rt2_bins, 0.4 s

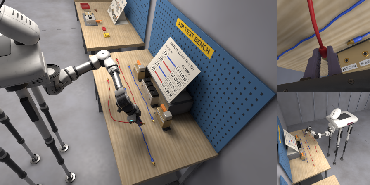R 673 -375 947, 43 -28 -86, 54 84 0, 14. Base. Camera 298 -894 1880, 38 59 -72, 89 -44 11

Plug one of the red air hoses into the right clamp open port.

0 165 152 120 126 126 186 255 128 128 128
